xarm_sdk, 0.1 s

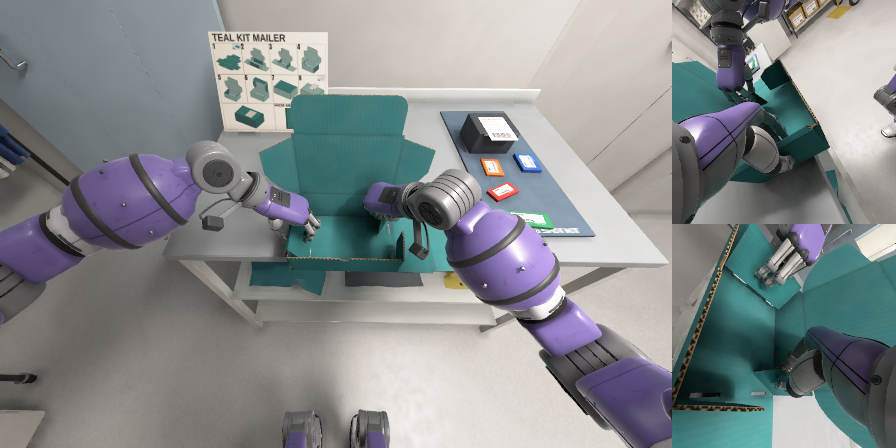R 497 -110 874, 36 -24 -90, 52 85 -2, 0, tips 15 39 124, 21 50 125, 5 51 123, -12 52 121. L 443 95 872, 7 6 -100, -6 100 5, 25, tips 15 -36 124, 24 -75 125, 7 -76 125, -10 -42 62. Base. Head 0 54. Camera 150 0 1326, 58 0 -81, 0 -100 0
right.set_servo_cartesian([496.9, -110.3, 873.6, -178.9, 25.2, 149.0])
right.set_gripper_position(0)
right.move_thumb(15.3, 38.7, 124.0)
right.move_index(21.0, 49.8, 125.5)
right.move_middle(5.1, 51.1, 123.3)
right.move_ring(-11.8, 51.8, 121.4)
left.set_servo_cartesian([442.7, 94.9, 872.4, 177.0, 4.0, -176.8])
left.set_gripper_position(218)
left.move_thumb(15.2, -35.9, 123.8)
left.move_index(23.5, -75.0, 125.2)
left.move_middle(6.6, -75.9, 124.9)
left.move_ring(-10.0, -41.7, 62.2)
base.move(0.0, 0.0, 0.0)
head.move(0.0, 54.5)

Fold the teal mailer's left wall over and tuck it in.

right.set_servo_cartesian([498.6, -113.0, 869.7, -178.6, 25.1, 148.9])
right.move_thumb(20.0, 74.8, 104.9)
right.move_index(18.2, 24.3, 111.7)
right.move_middle(5.0, 40.4, 117.4)
right.move_ring(-11.2, 46.5, 119.1)
left.set_servo_cartesian([443.1, 95.9, 870.1, 176.9, 3.8, -176.6])
left.set_gripper_position(78)
left.move_thumb(16.2, -47.9, 119.8)
left.move_index(23.4, -68.5, 124.6)
left.move_middle(5.6, -69.3, 124.2)
left.move_ring(-10.0, -40.6, 61.5)
base.move(-0.1, -0.1, 0.0)
head.move(0.2, 54.4)
